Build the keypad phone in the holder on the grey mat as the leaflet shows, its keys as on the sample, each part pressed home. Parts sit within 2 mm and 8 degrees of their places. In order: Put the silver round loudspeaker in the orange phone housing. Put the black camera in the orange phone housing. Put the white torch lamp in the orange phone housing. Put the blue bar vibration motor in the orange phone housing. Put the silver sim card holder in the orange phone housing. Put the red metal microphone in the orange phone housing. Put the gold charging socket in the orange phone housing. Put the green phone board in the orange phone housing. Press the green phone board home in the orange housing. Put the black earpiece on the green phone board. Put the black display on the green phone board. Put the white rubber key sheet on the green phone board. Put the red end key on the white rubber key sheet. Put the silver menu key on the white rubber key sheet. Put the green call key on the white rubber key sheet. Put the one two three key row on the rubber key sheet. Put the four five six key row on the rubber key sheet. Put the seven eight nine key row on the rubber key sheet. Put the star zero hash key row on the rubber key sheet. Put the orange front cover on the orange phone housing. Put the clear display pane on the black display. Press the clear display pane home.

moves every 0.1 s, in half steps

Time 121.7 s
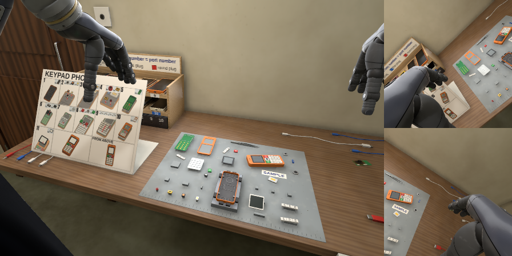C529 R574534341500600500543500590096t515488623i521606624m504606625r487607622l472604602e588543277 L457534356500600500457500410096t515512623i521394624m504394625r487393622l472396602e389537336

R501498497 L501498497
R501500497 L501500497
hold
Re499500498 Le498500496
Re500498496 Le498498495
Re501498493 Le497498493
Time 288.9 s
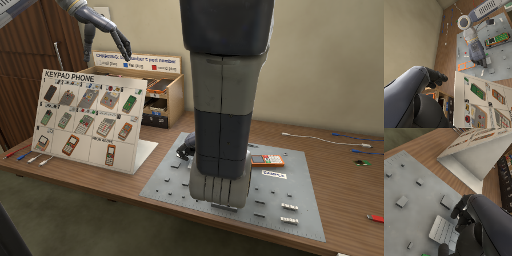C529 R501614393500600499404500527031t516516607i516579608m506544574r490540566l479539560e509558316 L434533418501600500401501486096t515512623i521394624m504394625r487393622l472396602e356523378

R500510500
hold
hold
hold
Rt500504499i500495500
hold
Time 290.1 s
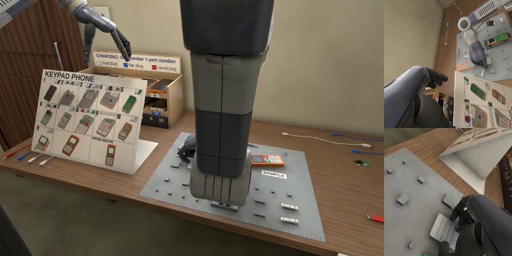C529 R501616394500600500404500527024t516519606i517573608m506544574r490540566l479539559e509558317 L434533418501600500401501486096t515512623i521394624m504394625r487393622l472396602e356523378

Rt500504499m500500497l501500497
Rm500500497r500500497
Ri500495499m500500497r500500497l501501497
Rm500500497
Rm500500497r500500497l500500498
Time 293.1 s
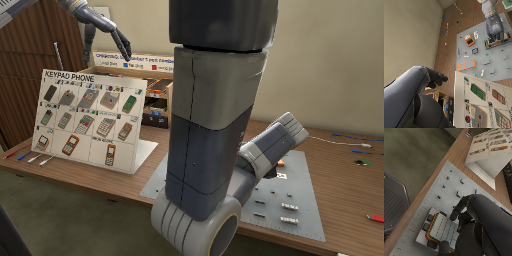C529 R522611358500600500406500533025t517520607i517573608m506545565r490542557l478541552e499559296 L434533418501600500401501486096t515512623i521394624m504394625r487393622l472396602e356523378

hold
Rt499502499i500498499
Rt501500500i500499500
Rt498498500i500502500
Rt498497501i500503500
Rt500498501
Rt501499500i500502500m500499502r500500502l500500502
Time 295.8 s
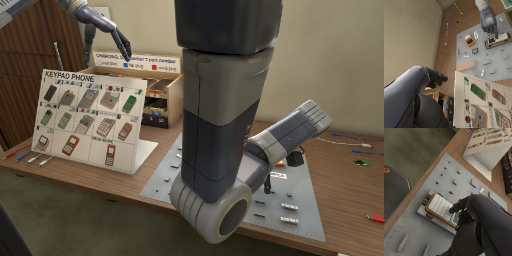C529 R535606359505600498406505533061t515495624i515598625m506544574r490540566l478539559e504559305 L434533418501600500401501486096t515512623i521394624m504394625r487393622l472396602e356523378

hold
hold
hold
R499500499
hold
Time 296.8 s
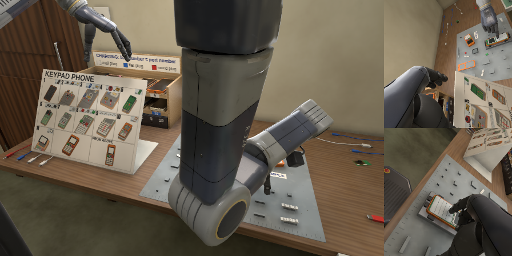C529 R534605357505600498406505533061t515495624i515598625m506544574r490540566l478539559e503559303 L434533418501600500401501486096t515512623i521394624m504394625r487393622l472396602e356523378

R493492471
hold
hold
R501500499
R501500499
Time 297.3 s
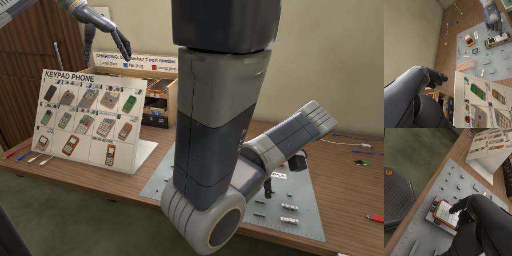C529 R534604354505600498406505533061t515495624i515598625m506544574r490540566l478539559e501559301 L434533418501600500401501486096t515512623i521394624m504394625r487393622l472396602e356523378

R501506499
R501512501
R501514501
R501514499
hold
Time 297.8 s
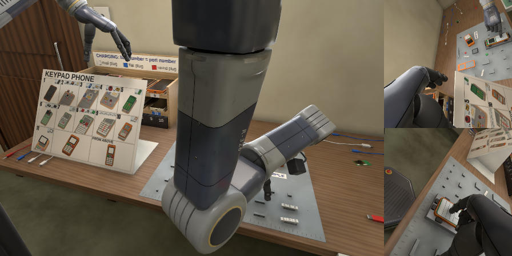C529 R534606354504600498406505533062t515495624i515599625m506544574r490540566l478539559e501559302 L434533418501600500401501486096t515512623i521394624m504394625r487393622l472396602e356523378

R501502499
R501488499
R500472497
R500476497
hold
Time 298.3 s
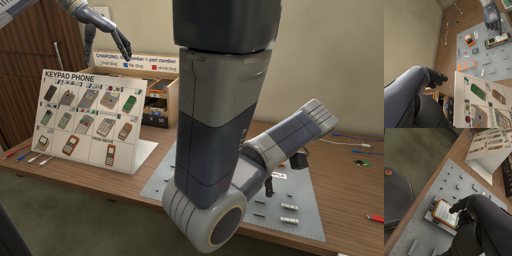C529 R534603354505600498406505533062t515495624i515599625m506544574r490540566l478539559e501559302 L434533418501600499401501486096t515512623i521394624m504394625r487393622l472396602e356523378

hold
hold
R502494520500518500500t500504500i500495500
R504490544503538500500t500509499i500488495
R507490568503550500500t500511495i500488492
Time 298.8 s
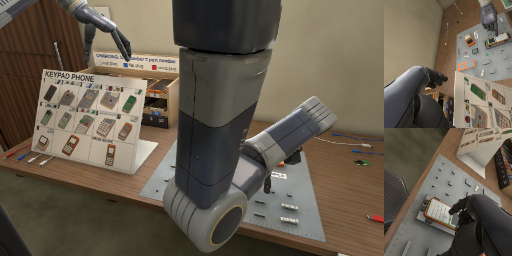C529 R535602359504600498411505546054t515499625i515592625m506544574r490540566l478539559e502559302 L434533418501600500401501486096t515512623i521394624m504394625r487393622l472396602e356523378

R508494584504556502500t500511490i500487484
R509500591504560502500t501513483i501489486
R509502591504560502500t501511486i501489491
R510502590504560499500t501512491i502490497
R507504590504562499500t501510497i502489500
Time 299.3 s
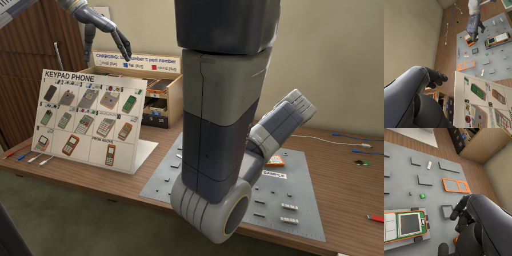C529 R537601384502600498449503586026t516518607i516573608m506544574r490540566l478539559e504559305 L434533418501600500401501486096t515512623i521394624m504394625r487393622l472396602e356523378

R507508590503562500500t501512499i501492500
R509512591503560500500i500495500
R509516591503560500500i500496500
R506520585503560500500t500503500
R505528563504554499500t500497499i501495498l501500500
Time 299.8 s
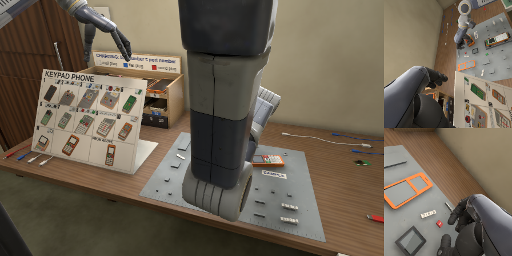C529 R539605409500600498505502600009t517530606i518564608m506544574r490540566l478539559e508559313 L434533418501600500401501486096t515512623i521394624m504394625r487393622l472396602e356523378

R503532537504544499500t500498500i500499500
R503526516501526499500t500500499i500498499
R503518503501508499500t501507498i501494497m500500498r500501498l500500498
R502510496t500501500i500499500m500500501r500501500l500500501
Rt500501501i499502501m500500501r500500501
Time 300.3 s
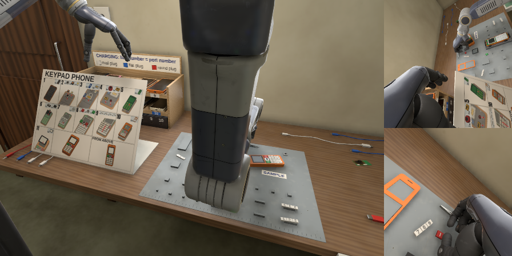C529 R540612414500600500525500597004t518532605i519558606m506544573r490541565l479539558e508558315 L434533418501600500401501486096t515512623i521394624m504394625r487393622l472396602e356523378

Ri499505502l500500501
hold
R500502497
R499516496
R499528496
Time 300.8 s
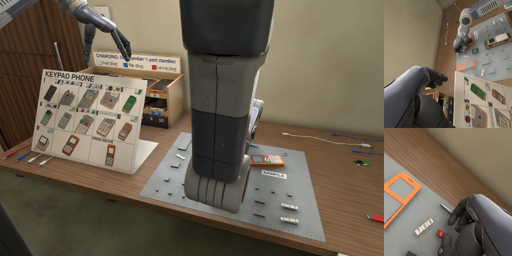C529 R540613414500600500525500597007t517531606i518563608m506544574r490540566l479539559e508559315 L434533418501600500401501486096t515512623i521394624m504394625r487393622l472396602e356523378

R499524496
R500514497
hold
hold
hold
hold
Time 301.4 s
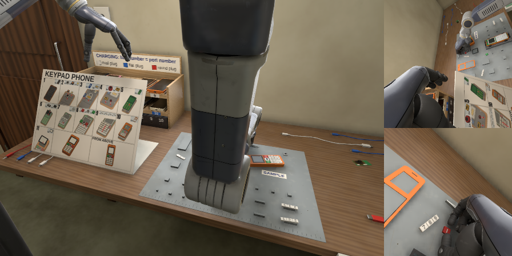C529 R540617413500600500525500597007t517531606i518563608m506544574r490540566l479539559e508559315 L434533418501600500401501486096t515512623i521394624m504394625r487393622l472396602e356523378

R500498497
hold
R500498497
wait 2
Rt500504500i500496500
Rt500505500i500495500
hold
Ri500495500
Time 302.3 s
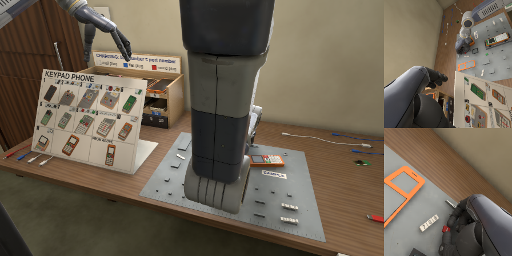C529 R539617413500600500525500597001t517535606i518559608m506544574r490540566l479539559e508559314 L434533418501600500401501486096t515512623i521394624m504394625r487393622l472396602e356523378

Ri500495500
Rt500498499i500498499r500500499
Rt501501498i501497497m500500497r500500497l500500498
Rl501500497
Rt501505498i501496498m500500497r500500497
Rm500500497r500500497l501501498
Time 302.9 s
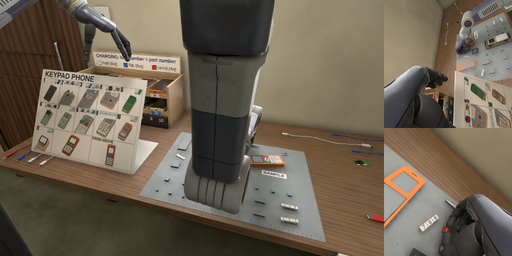C529 R540617413500600500525500597001t518534606i519557607m506544571r490540563l479540557e508559314 L434533418501600500401501486096t515512623i521394624m504394625r487393622l472396602e356523378

R499498499i500496499m500500497r500500497l500500498
Rm500500497r500500497l500500498
Rt500504498m500500497r500500497l500500498
hold
R500492497m500500497r500501498l500501498
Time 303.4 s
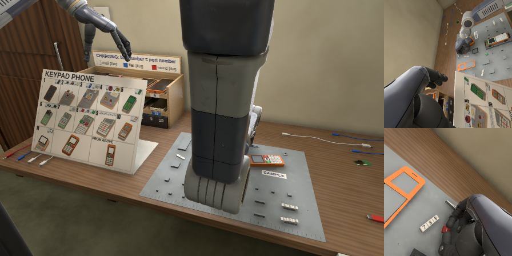C529 R539617413500600500525500597001t518534606i518557608m506544567r490540559l479540554e508559314 L434533418501600500401501486096t515512623i521394624m504394625r487393622l472396602e356523378

R500482497500498500500
R499468490500482500500
R497460481500464500500m500501499r499501499
R491458457500450500500
R484460434500442500500
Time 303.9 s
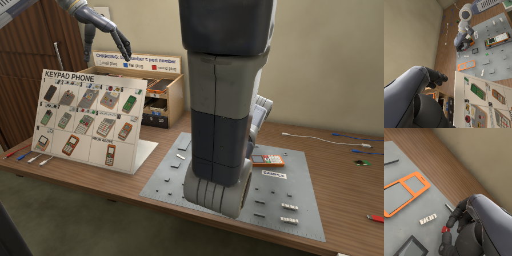C529 R538608409500600500501500600001t518534606i518557608m506545564r490541558l478541552e508559312 L434533418501600499401501486096t515512623i521394624m504394625r487393622l472396602e356523378

R482470422500438500500
R482478420499436501500
R481486418499436501500
R480490417499438501500
R480496414499438501500
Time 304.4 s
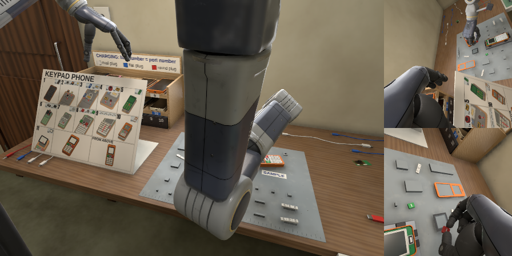C529 R533603387501600501445500583002t518534606i518557608m506545564r490541558l478541552e505559305 L434533418501600500401501486096t515512623i521394624m504394625r487393622l472396602e356523378

R480500414499438501500
R480506414497438503500
R482510417497438503500
R487518434497446500500
R490524455497456500500
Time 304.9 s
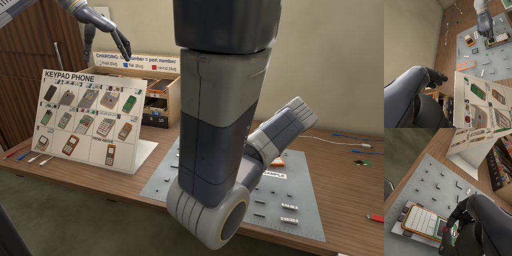C529 R527604366500600501409500541002t518534606i518557608m506545564r490541558l478541552e503559303 L434533418501600500401501486096t515512623i521394624m504394625r487393622l472396602e356523378

R496522477499474501500
R499516493
R500510497497498500500
hold
hold
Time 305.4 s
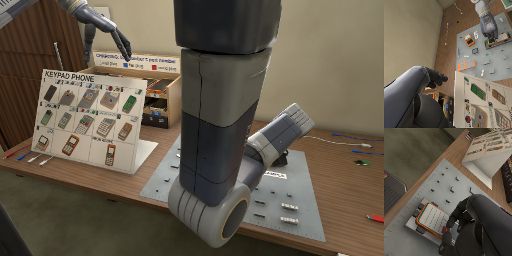C529 R527608363500600500404500529002t518534606i518557608m506545564r490541558l478541552e503559303 L434533418501600500401501486096t515512623i521394624m504394625r487393622l472396602e356523378

R499502499500506500500
R499506499500508500500
R499506496
R500504497
R500502497
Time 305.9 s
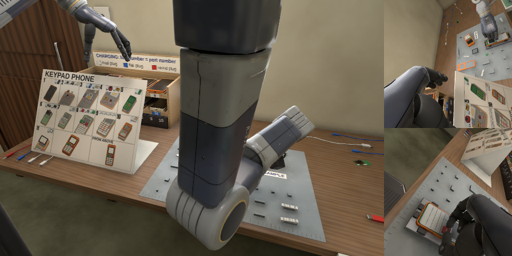C529 R526609363500600499405500532002t518534606i518557608m506545564r490541558l478541552e503559303 L434533418501600500401501486096t515512623i521394624m504394625r487393622l472396602e356523378

R500500497501502499500
hold
hold
R500502500
R500506500
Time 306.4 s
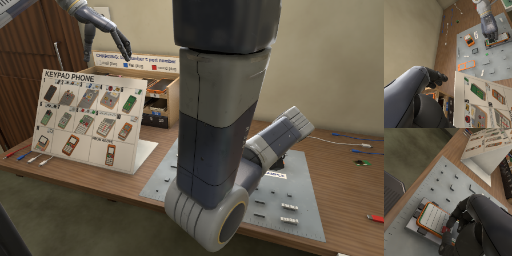C529 R526610363500600500406500533002t518534606i518557608m506545564r490541558l478541552e503559302 L434533418501600500401501486096t515512623i521394624m504394625r487393622l472396602e356523378

R500508497
R500506497t500503499i501497498r500501500
R500504497t500501500i500499500
Rt500499500i500501500r500499500
Rt500498500i499502500r500499500
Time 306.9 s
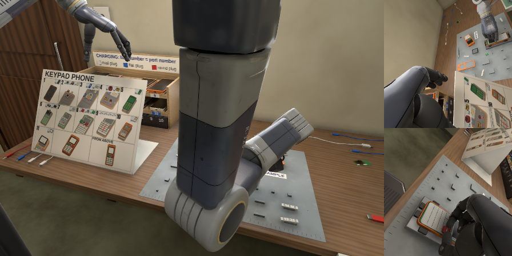C529 R526611363500600500406500533002t518534606i518557608m506545564r490542558l478541552e503559302 L434533418501600500401501486096t515512623i521394624m504394625r487393622l472396602e356523378

Rt500497500i499503500
Ri500502500
R500496497t500500501
R499480499t500501500i500502501
R499466499i499502500m500499503r500500502l500500502
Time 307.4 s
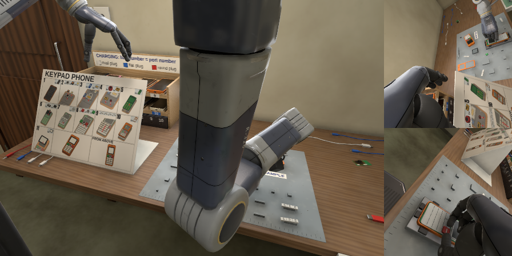C529 R526609363500600500406500533005t518532606i518560608m506545564r490541558l478541552e502559302 L434533418501600500401501486096t515512623i521394624m504394625r487393622l472396602e356523378

R499474499i500501500m500499506r500499504l501498503
Rm500500506l501497503
Rm500500506r500498503l501498503
Rm500500504r500500502
R501498499500502500500t500497501i499503500m500500502r500500502l500500502
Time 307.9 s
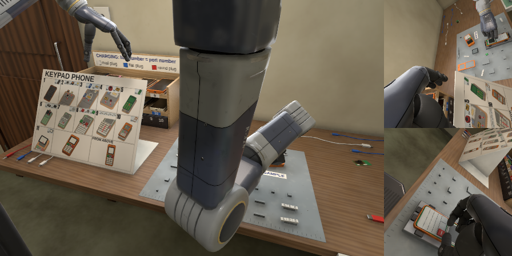C529 R526606363500600500406500533005t518533606i518561608m507544572r490539562l479538557e502559302 L434533418501600500401501486096t515512623i521394624m504394625r487393622l472396602e356523378

R507492505500518500500m500500502r500500502
R515486511501536501500t500498500r500500502l500500502
R526486517501548501500
R535488525500556500500r500501501l500501501
R541490531500560500500r500501501l500501501
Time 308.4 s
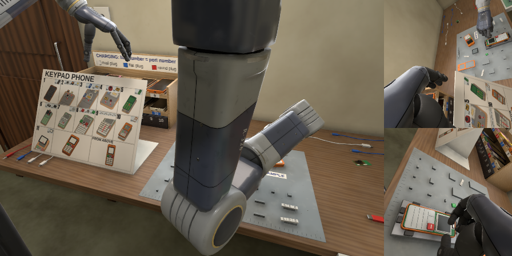C529 R532603368500600500423500564009t518530606i518564608m507544574r490540565l479538559e501559301 L434533418501600500401501486096t515512623i521394624m504394625r487393622l472396602e356523378

R542492532500560500500
R541496531500558500500r500500501
R541496531501558499500
R542496529501560499500
R539498529501560499500
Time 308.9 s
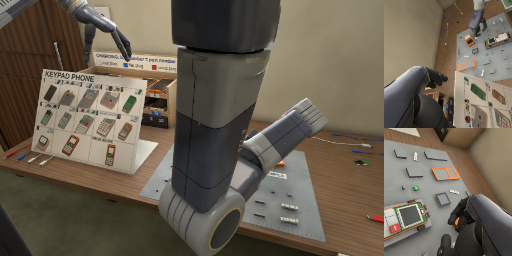C529 R543602377499600500470500595009t518530606i518564608m507544574r490540566l478539560e501559300 L434533418501600500401501486096t515512623i521394624m504394625r487393622l472396602e356523378

R538500531500560497500
R539500532500560497500
R540500534501560499500
R539500532500560500500
R539498532500560500500
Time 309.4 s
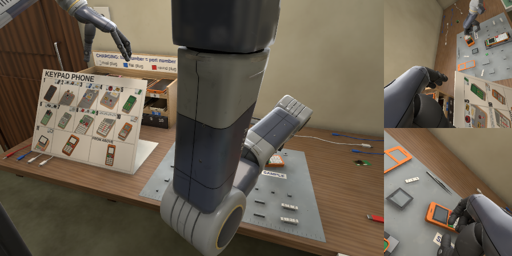C529 R555602386499600500527501596009t518530606i518564608m507544574r490540566l478539560e502559301 L434533418501600500401501486096t515512623i521394624m504394625r487393622l472396602e356523378

R541498531501558499500
R541502531501558499500
R538506531500560500500
R541506531499562499500
R542506529499562499500
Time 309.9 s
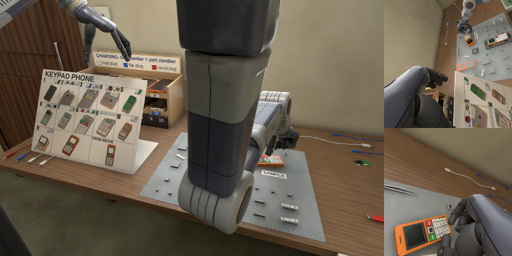C529 R566603395500600500574501567009t518530606i518564608m507544574r490540566l478539560e507559309 L434533418501600500401501486096t515512623i521394624m504394625r487393622l472396602e356523378

R539506529501560499500
R538506531501560499500
R538508531500560500500
R541512531500560500500
R539516529501560499500
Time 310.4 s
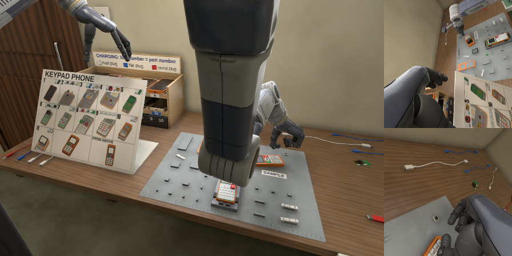C529 R577606403500600500599501516009t518530606i518564608m507544574r490540566l478539560e515555328 L434533418501600500401501486096t515512623i521394624m504394625r487393622l472396602e356523378

R535516528501560499500
R524518518500552500500
R515520508500542500500
R508518501500524500500
R503512497500508500500
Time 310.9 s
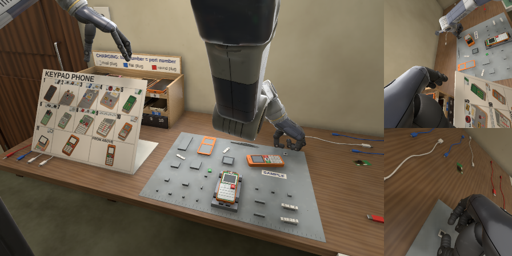C529 R583612408500600500596500474009t518530606i518564608m507544574r490540566l478539560e521545346 L434533418501600500401501486096t515512623i521394624m504394625r487393622l472396602e356523377

R499508496
hold
hold
hold
R499512496
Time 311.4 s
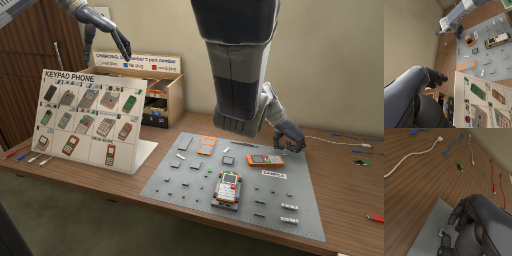C529 R583613408500600500596500473009t518530606i518564608m507544574r490540566l478539560e521544346 L434533418501600500401501486096t515512623i521394624m504394625r487393622l472396602e356523377

R499522493
R500518494
R501510499
hold
hold
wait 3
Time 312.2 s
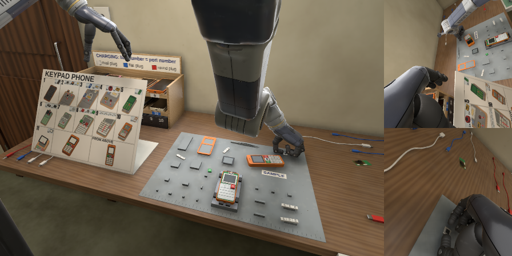C529 R583617408500600500596500473009t518530606i518564608m507544574r490540566l478539560e522544347 L434533418501600500401501486096t515512623i521394624m504394625r487393622l472396602e356523377

R499498496
hold
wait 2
Rt500505500i501495500
hold
Ri501495500
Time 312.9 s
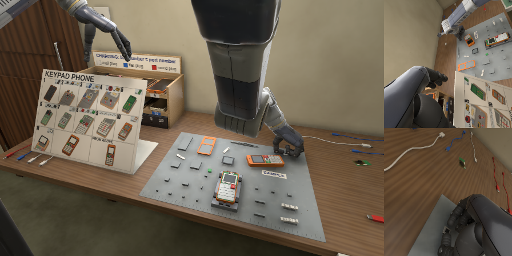C529 R583617408500600500596500473004t518533606i518561608m507544574r490540566l478539560e522544346 L434533418501600500401501486096t515512623i521394624m504394625r487393622l472396602e356523377

Ri500495500
Rt500498500i500499500
Rt500499499i500497498m500500499r500500499l501500499
Rt501501498i501497497m500500497r500500497l501500497
Rt501504498i501495498
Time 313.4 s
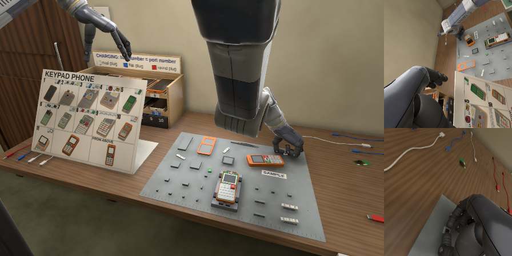C529 R583617408500600500596500473003t518533606i519558607m507544572r490540564l479539558e522544346 L434533418501600500401501486096t515512623i521394624m504394625r487393622l472396602e356523377

Rt500504499m500500497r500500497
Rm500500497r500500497l500500498
Rm500500497l500500498
Rm500500497r500500497l500500498
Rm500500497r500501497l501501498
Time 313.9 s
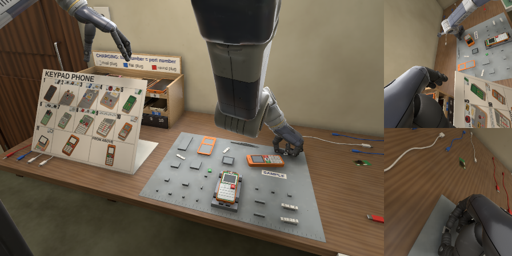C529 R583617408500600500596500473003t518533607i519558608m507544568r490540560l479539555e522544346 L434533418501600500401501486096t515512623i521394624m504394625r487393622l472396602e356523377

R497496497
R499488496m500500497l500501498
R495476494500492500500
R487462488501478499500m500501498r500501499l500501499
R469460474500464500500
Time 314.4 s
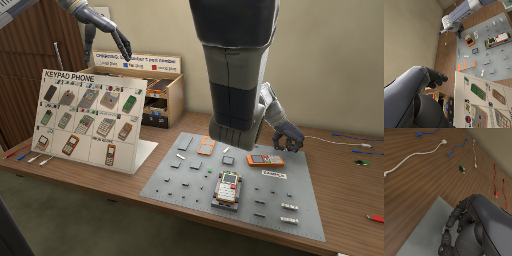C529 R580611406500600500599500484003t518533607i519558608m507544564r490541558l479541552e519548341 L434533418501600499401501486096t515512623i521394624m504394625r487393622l472396602e356523377

R450462459500454500500
R434466446500450500500
R426472440500448500500
R422480439500446500500
R417486437500446500500
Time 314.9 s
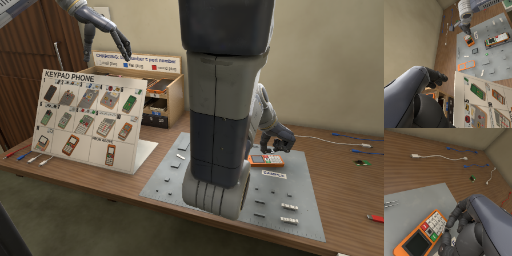C529 R561603391501600500595499532003t518533607i519558608m507545564r490542558l479541552e507559312 L434533418501600499401501486096t515512623i521394624m504394625r487393622l472396602e356523378

R419490436500446500500
R420496437500446503500
R422498439500446503500
R422500439500448500500
R420504437500448500500
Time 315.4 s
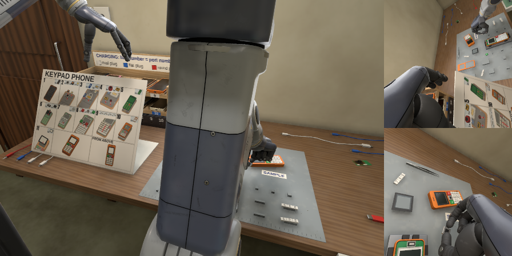C529 R539602374501600500567499575003t518533607i519558608m507545564r490542558l479541552e498556282 L434533418501600499401501486096t515512623i521394624m504394625r487393622l472396602e356523378

R420510437500446503500
R428514443500448503500
R446518457500456500500
R468522473500468500500
R485520486500484500500
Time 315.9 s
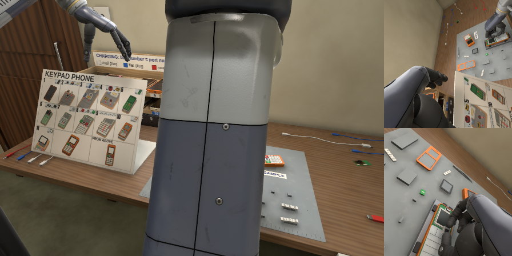C529 R524607363500600500532500595003t518533607i519558608m507545564r490542558l479541552e498546263 L434533418501600500401501486096t515512623i521394624m504394625r487393622l472396602e356523378

R496514496
R500508497
hold
hold
R501504499501502501500
R500508500501504501500
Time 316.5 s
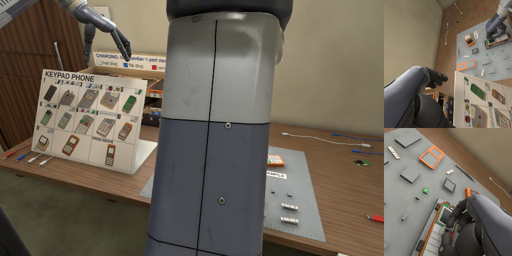C529 R524608363500600500532500595003t518533607i519558608m507545564r490542558l479541552e498546262 L434533418501600500401501486096t515512623i521394624m504394625r487393622l472396602e356523378

R500506500
hold
hold
R500504497
R500506497
